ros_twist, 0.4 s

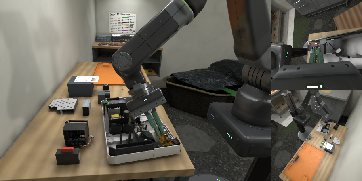R 456 120 64, -45 37 -81, 89 17 -42, 4. Camera 566 523 379, -7 -91 -41, -100 6 5

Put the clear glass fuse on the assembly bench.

twist: {linear: {x: 0.002, y: -0.002, z: 0.006}, angular: {x: 0.00, y: 0.00, z: 0.00}}
gripper: {position: 0.006}
